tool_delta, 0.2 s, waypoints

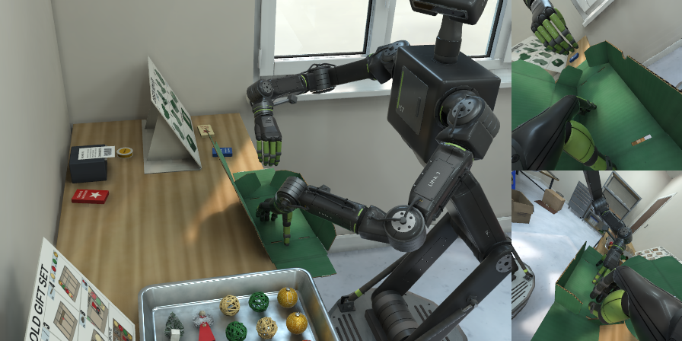R 75 872 1549, 4 98 -18, 22 -19 -96, 4, tips 15 37 124, 21 56 126, 4 57 126, -13 57 122, -28 60 109. L 88 977 1336, -1 100 1, 34 2 -94, 96, tips 15 13 123, 21 -105 124, 4 -109 123, -13 -108 121, -28 -105 101. Base. Camera 1791, 1 51 86, 100 -2 0

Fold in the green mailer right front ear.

R482521504505500502501t499499501i500501500m500500500r500500500l500499500 L503504514496502500500t500498500i500498499m500502502r500500500 B500500500
